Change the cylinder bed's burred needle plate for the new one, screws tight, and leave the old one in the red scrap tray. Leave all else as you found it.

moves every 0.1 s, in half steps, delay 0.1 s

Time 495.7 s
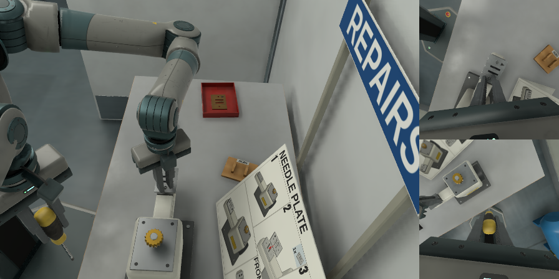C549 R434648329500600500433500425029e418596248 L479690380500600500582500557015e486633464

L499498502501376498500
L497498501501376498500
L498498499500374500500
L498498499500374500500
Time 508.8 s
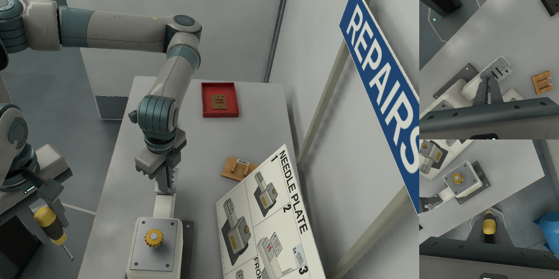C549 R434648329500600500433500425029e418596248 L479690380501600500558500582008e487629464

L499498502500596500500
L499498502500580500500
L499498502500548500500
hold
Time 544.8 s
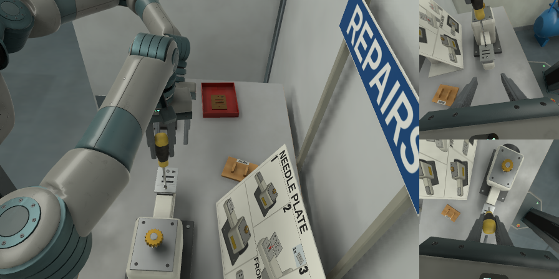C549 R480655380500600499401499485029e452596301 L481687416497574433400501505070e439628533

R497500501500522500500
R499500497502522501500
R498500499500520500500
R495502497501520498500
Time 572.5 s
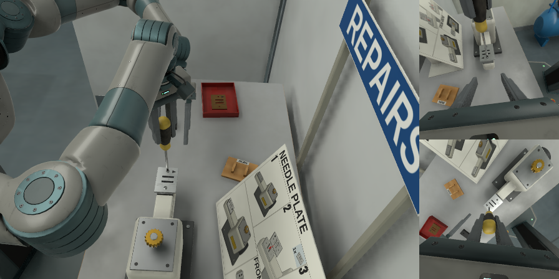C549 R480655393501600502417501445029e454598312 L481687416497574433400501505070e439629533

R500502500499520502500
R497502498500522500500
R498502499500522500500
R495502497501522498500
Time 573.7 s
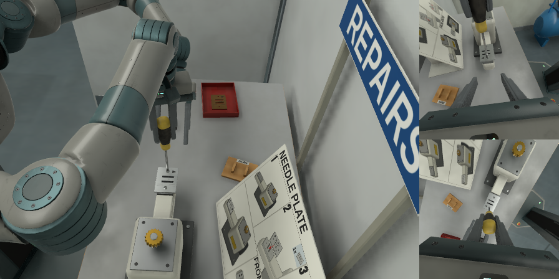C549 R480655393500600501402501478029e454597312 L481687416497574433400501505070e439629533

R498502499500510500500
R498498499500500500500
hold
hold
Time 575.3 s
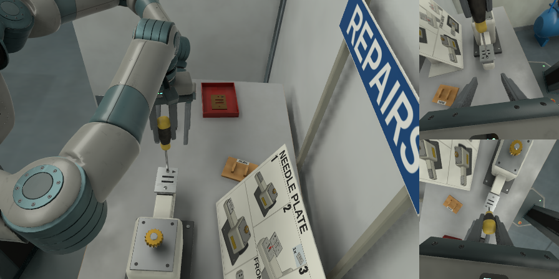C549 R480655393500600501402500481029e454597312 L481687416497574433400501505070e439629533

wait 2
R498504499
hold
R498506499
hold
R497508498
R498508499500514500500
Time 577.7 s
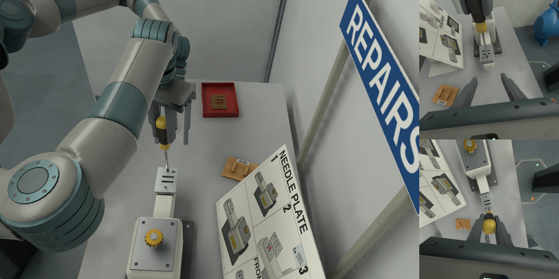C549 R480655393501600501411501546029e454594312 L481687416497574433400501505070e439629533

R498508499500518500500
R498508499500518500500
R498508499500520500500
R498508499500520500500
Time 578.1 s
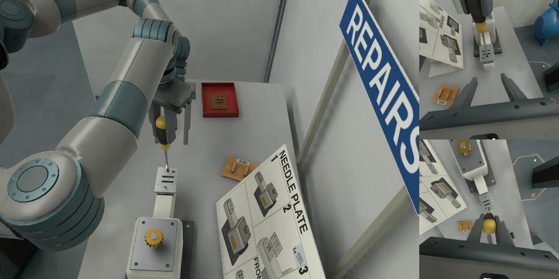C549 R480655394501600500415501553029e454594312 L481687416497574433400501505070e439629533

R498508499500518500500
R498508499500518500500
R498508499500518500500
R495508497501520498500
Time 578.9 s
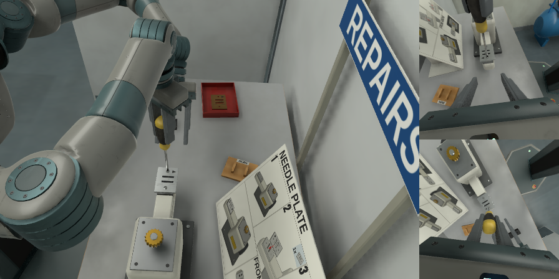C549 R480655394502600500425501566029e454593312 L481687416497574433400501505070e439629533

hold
hold
hold
R497500498
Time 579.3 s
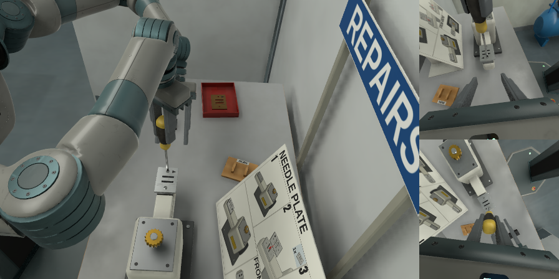C549 R480655394501600500423501564029e454593313 L481687416497574433400501505070e439629533

R498506499
R498510499
R498512499
R498512499500502500500
R498512499500504500500
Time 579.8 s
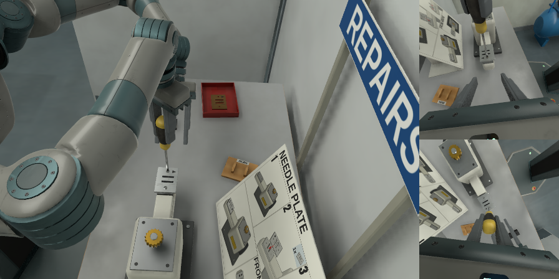C549 R480655394501600500423501564029e454593313 L481687416498574433400501505070e439628533

R498510499500508500500
R498510499500510500500
R498510499500510500500
R495510497501510498500
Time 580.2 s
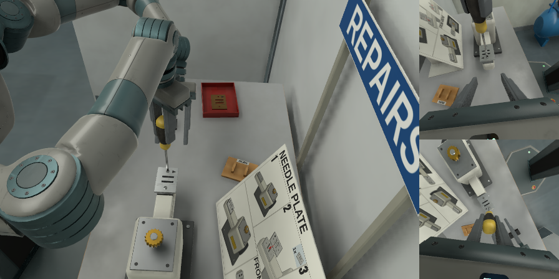C549 R480655394501600500425501567029e454593313 L481687416497574433400501505070e439629533

R495510497501510498500
R498498499500500500500
hold
hold
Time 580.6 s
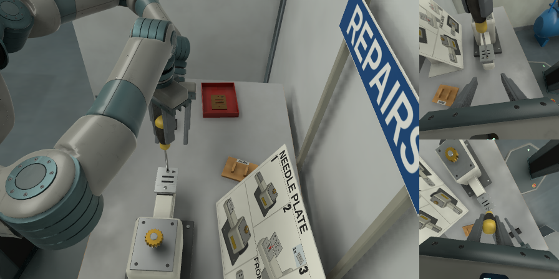C549 R480655394502600500427501568029e454593312 L481687416497574433400501505070e439629533

hold
hold
R497492498
R498486499500498500500 L499496502
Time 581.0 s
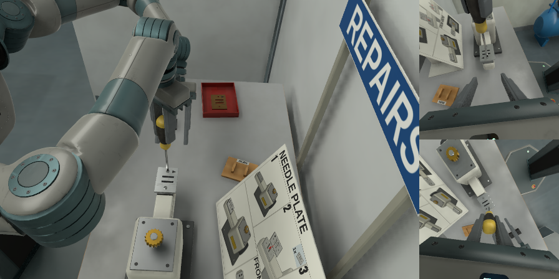C549 R480655394501600500426501568029e454593313 L481687416497574433400501505070e439629533

R498474499500496500500 L499492504
R497462498501492498500 L498490506500500500497
R494460501501486496500 L497488508500500500497
R499462502501480496500 L497486508
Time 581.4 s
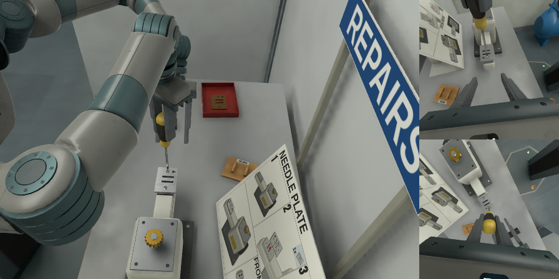C549 R480652394501600500425501566029e453591313 L482686416497574433400501505070e438628533

R503474507502474494500 L498484511
R503486509504470491500 L497482512
R503496509506466487500 L497482515
R501502510507466486500 L497480515500500500497
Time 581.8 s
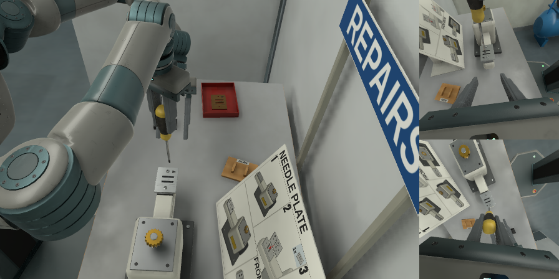C549 R481647395504600501417503555029e453589313 L482684418497574433400501505067e437626535

R502504511507466486500 L497480515
R504504512507466486500 L497480515
R507504512507466486500 L498480513
R507502512507466486500 L498480513500500500497
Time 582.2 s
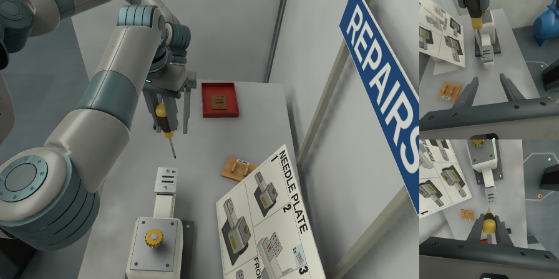C549 R481648397512599507407509537029e453590311 L482681421497574433400501505064e435624536

R505502511507464486500 L499478512
R506502513507466486500 L501478510
R503502514507466486500 L502478508
R504502515507466486500 L502476508
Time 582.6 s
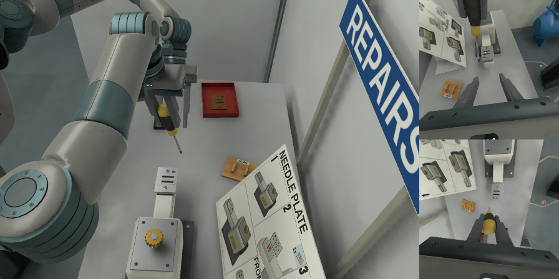C549 R483649399518597514403516517029e453593307 L482678424497574433400501505061e433622537

R503502514507466486500 L500476507
R503500514507466486500 L500476507
R501500513507466486500 L498476506
R501502513507464486500 L498476506
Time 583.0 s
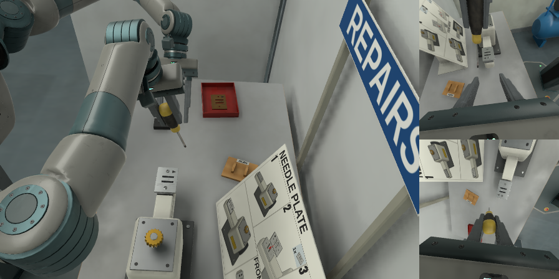C549 R484649402523595522403524498029e452596304 L482674425497574433400501505061e432621538

R499504512508466484500 L501476506
R499504512508466484500 L501474506
R500502514507466486500 L504474505
R500502514507466486500 L502474504
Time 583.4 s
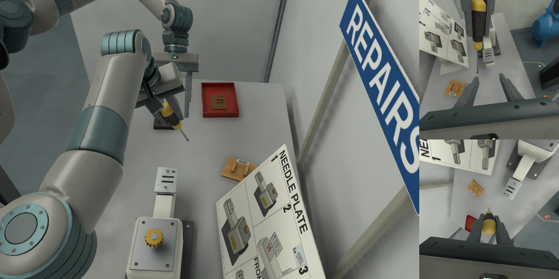C549 R485650404525592530407532482029e452600301 L483671426497574433400501505061e432619538

R499500516506466484500 L502476504
R499500516506466484500 L499476504
R503502514507464486500 L498476503
R501502513507464486500 L499474504
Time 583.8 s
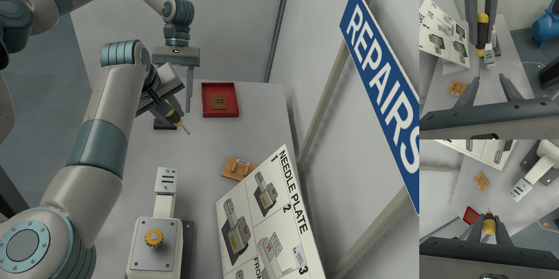C549 R485651407526588540417542463029e452604298 L484666427497574433400501505061e431618539

R499504512508466484500 L501474503500502500500
R499502512508466484500 L501474503
R501502513507466486500 L501476503
R498502513507466486500 L502476504
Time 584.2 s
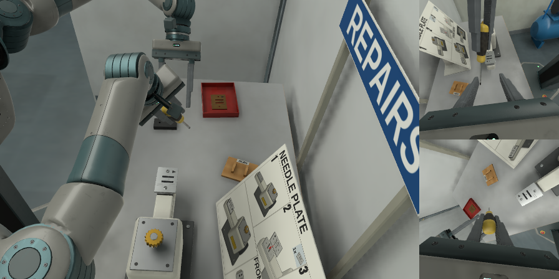C549 R486652410525584549431550449029e451609295 L484662428497574433400501505061e431618539

R498504513507466486500 L502474504
R499502512507466486500 L502472504
R498502513507466486500 L502472504
R498502513507466486500 L501472503
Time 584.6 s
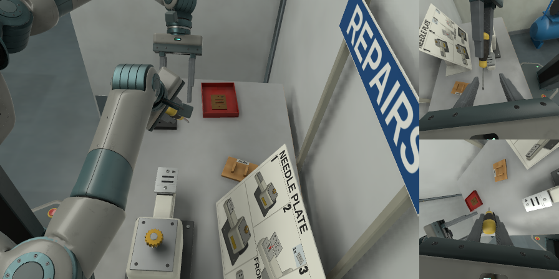C549 R486653412521580557447558438029e450614293 L485658429497574433400501505061e431617539

R497504512508466484500 L501474503
R495504511508466484500 L499474502
R495502511508466484500 L499476502
R495502511507466486500 L499476502
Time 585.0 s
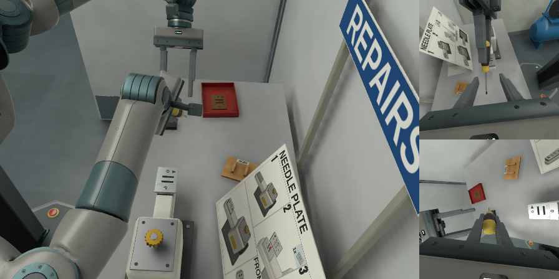C549 R486654415515575564466565432029e450619292 L485654430497574433400500505061e432616538

R496500514504468486500 L501476503
R496500514506470487500 L501476503
R498500511505474489500 L501478503
R497498508504480491500 L500482500
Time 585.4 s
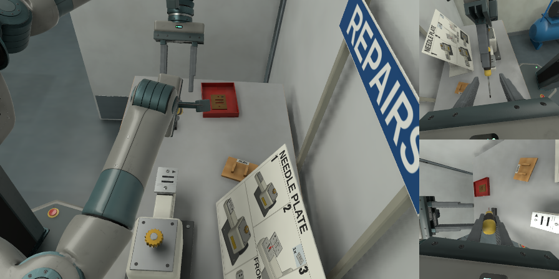C549 R486654417508572569485569429029e450624294 L486650431497574433400500505061e432616538

R497498505503486492500 L499486497
R497500501503490495500
hold
hold
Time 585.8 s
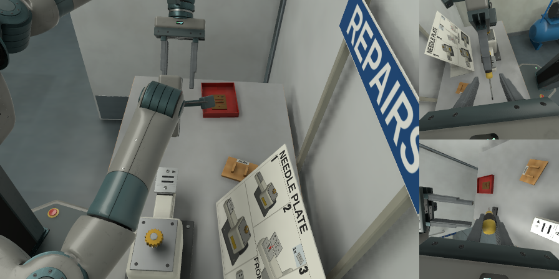C549 R486654419504571571496571430029e450626295 L486648431497574433400500505061e433616538

L498498499
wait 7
L496502495
L496508492501500498497
L496518485
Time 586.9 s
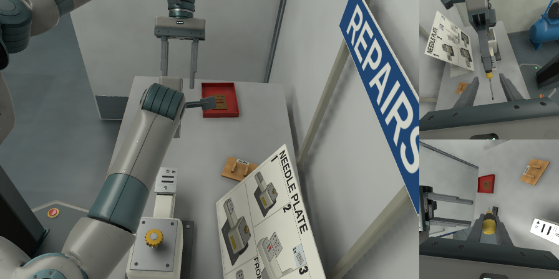C549 R486655418504570571497571430029e450627295 L486648431497574433400500505061e433616538

L497526476500500500495
L497532469
L497536464
L496538463
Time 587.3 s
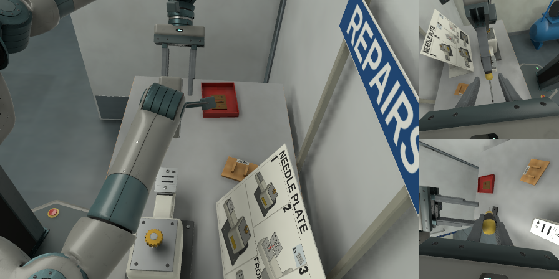C549 R486655418504570571497571430029e450627295 L486652428497574433400501506055e435618537

L496536466500500500497
R496498499 L494526472
L497516479
L498508489501500498500
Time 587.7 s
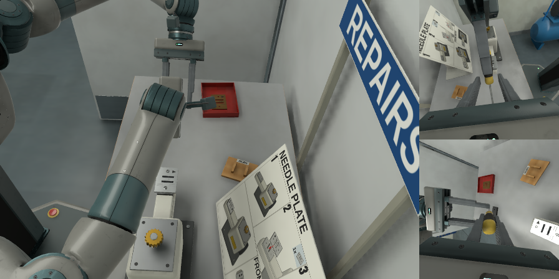C549 R486655418504570571497571430029e450627295 L486658422496574433400500506052e438621535

L499502494
hold
hold
L497498498500500500460
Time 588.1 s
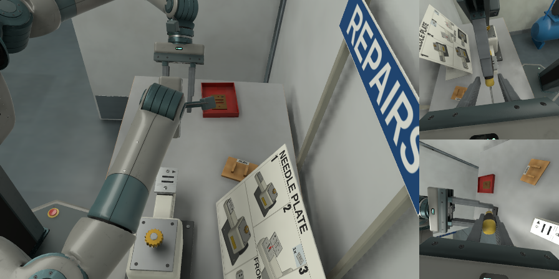C549 R486655418504570571497571430029e450627295 L486660421497575433400501506052e439622534

L497498498500500500460
L497498498500500500460
L498498499500500500472
hold
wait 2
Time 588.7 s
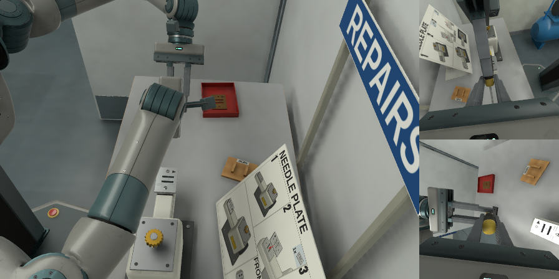C549 R486655418504570571497571430029e450627295 L486660420497574433400501506027e439622534

hold
R496496499500500500521
hold
hold
R498498499
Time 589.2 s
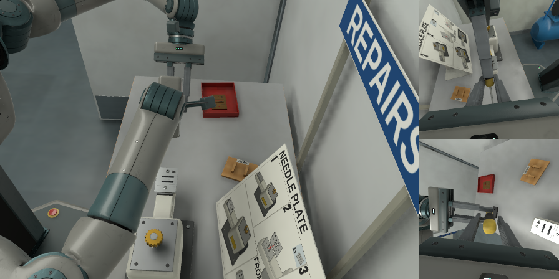C549 R486654419504570571497571430050e450626295 L486660421497574433400500506027e439622534

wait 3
R496496495
R497490491
R496482481
R496472473
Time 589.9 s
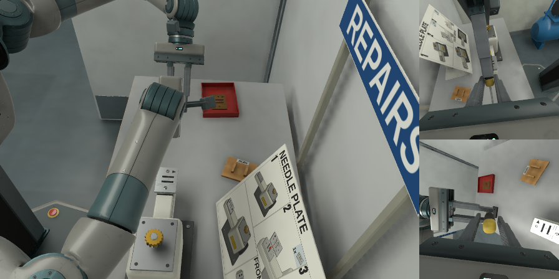C549 R486654418504570571497571430050e450626294 L486660421497574433400500506027e439622534

R494464465
R494456458
R493450450
R494444443
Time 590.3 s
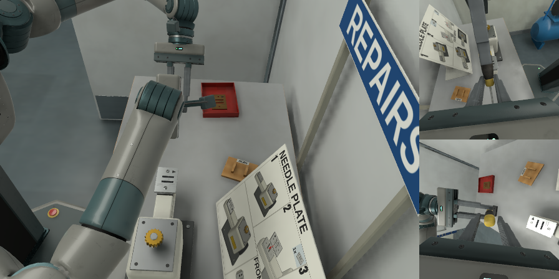C549 R486648412504570571497571430050e449623290 L486660420497574433400500506027e439622534

R494444441
R497448436500500500510
R496458430
R497468426500500500508
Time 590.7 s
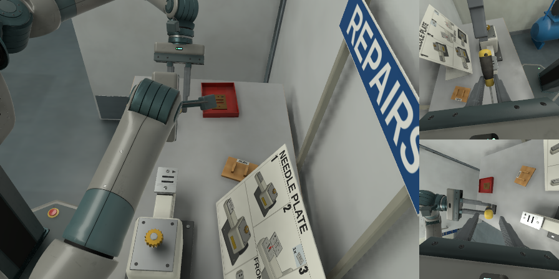C549 R485639401504570571497571430060e446619283 L486660420497574433400500506027e439622534

R494476422
R491480420500498500509e471490447
R493484421e470494448 Le504492498
R494484422500500500507
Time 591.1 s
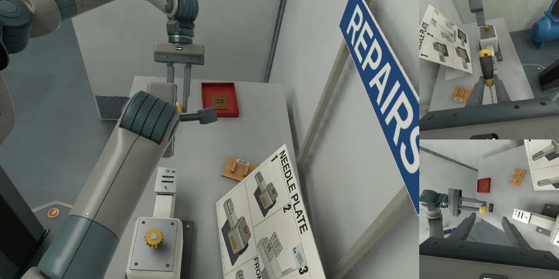C549 R485635388504570571497571430077e441617273 L486660420497574433400500506027e439622534

R494482426500500500500
R493482431500500500504
R491484441
R492488451
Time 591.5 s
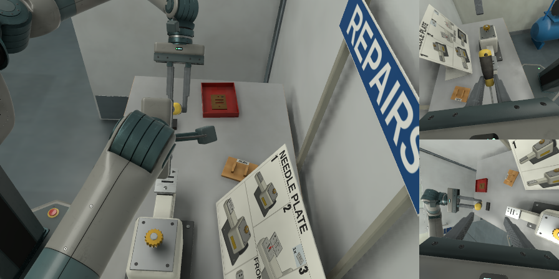C549 R484633377504570571497571430088e435617265 L486660420496574433400500506027e439621534

R493492464
R494494477
hold
hold
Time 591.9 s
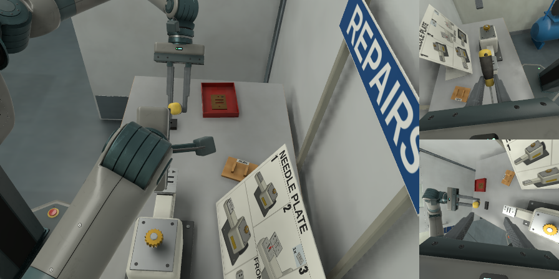C549 R483631370504570571497571430088e432617261 L486660420497574433400500506027e439621534

hold
L498498499503500499500
L500502500
L503510502507500500500
L508518506510500499500
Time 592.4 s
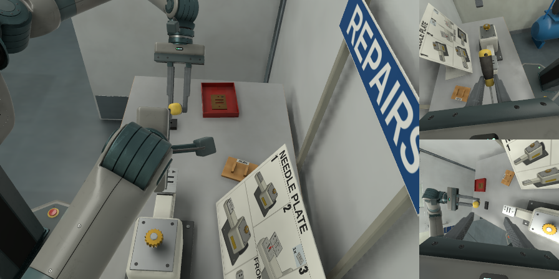C549 R483631370504570571497571430088e432617260 L486660421497575434400501506027e439621534

L514526507516500498500
L518534509520500499500
L521544512524500499500
L524550514527500499500
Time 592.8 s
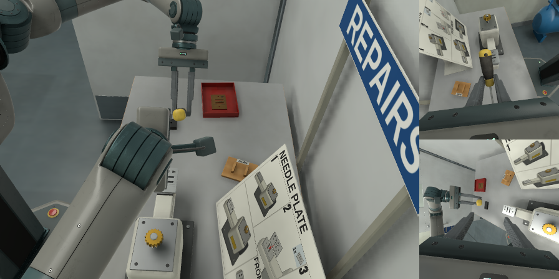C549 R483631370504570571497571430088e432617260 L489665422497581441400500506027e442622532

L527552518528500497500
L527550518528500497500
L528548516528500497500
L528546516528500497500
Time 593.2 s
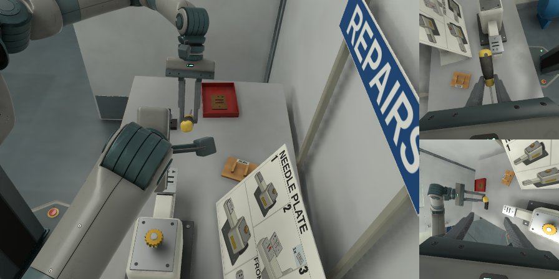C549 R483631370504570571497571430088e432617260 L494675425497589455400500506027e449625527

L529548514528500497500
L531548516528500497500
L529550517528500497500
L529550517528500497500
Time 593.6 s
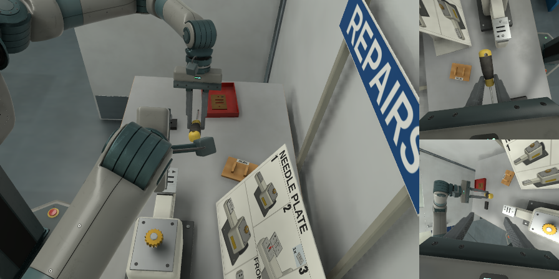C549 R483631370504570571497571430088e432617260 L500684428498596471400500506027e455628521

L528548519528498497500
L527546518528498497500
L525546517526500498500
L523550516526500498500
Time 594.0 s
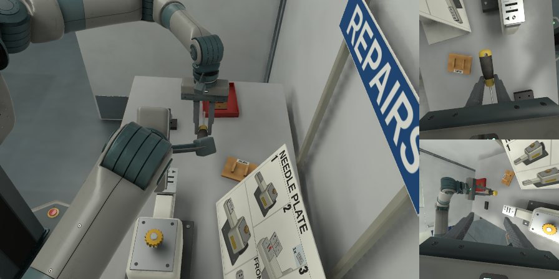C549 R483631370504570571497571430088e432617260 L505693431499599487400500506027e461631514

L518554512521500497500
L513558509516500498500
L509560508511500498500
L504558505
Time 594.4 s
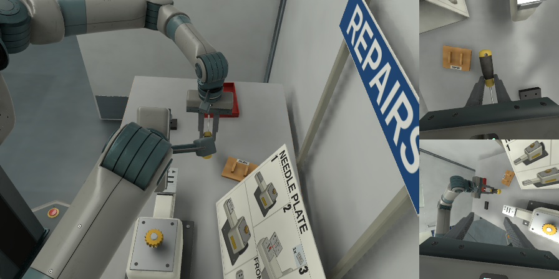C549 R483631370504570571497571430088e432617260 L508701433500600497400500506027e465635509

L501552503
L497544501
L497530501
L496520499
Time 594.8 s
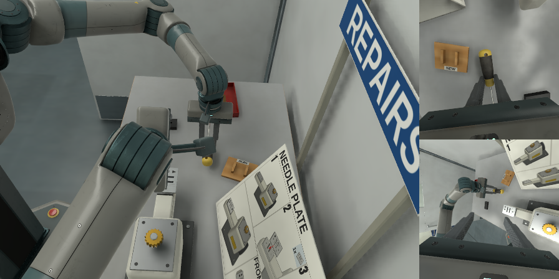C549 R483631370504570571497571430088e432617260 L509712434500600500400500506027e464639507

L498508499500500500500
hold
hold
hold
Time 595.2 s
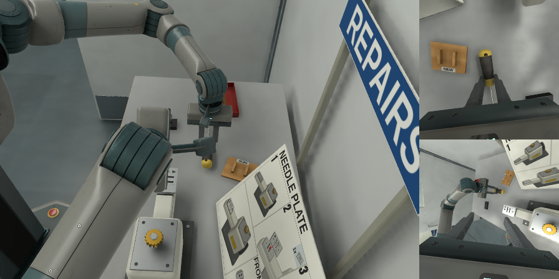C549 R483631370504570571497571430088e432617260 L509714434500600500400500506027e464640507

L498498499
L498500499
L498502499
L498504499
L499506497
L499506497
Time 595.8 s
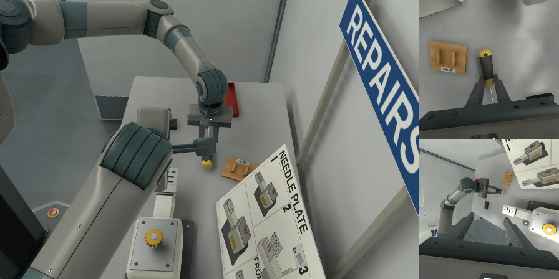C549 R483631370504570571497571430088e432617260 L509715434500600500400500506027e464641507

L498504499
L498502499
hold
L500500500
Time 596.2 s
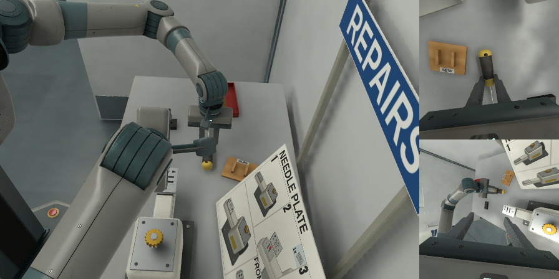C549 R483631370504570571497571430088e432617260 L509716434500600500400500506027e464641507

L498500499
hold
L496500499
hold
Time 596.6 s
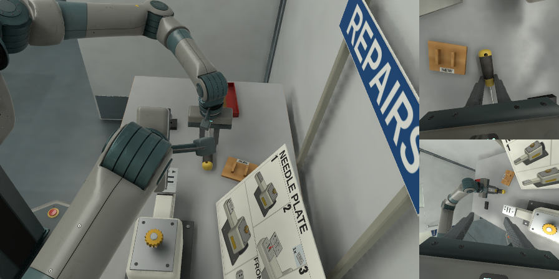C549 R483631370504570571497571430088e432617260 L509716434500600500400500506027e464641506

L496502499
L498498499
hold
hold
hold
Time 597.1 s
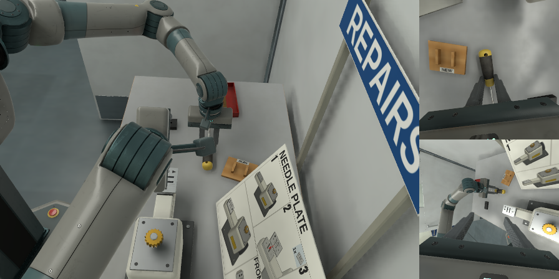C549 R483631370504570571497571430088e432617260 L509716434500600500400500506027e464641507

hold
hold
L496498499
hold
L496496499
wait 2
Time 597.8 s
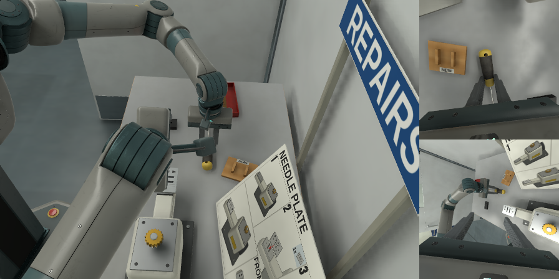C549 R483631370504570571497571430088e432617260 L509716434500600500400500506027e464641507

hold
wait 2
L498498499500500500515
hold
hold
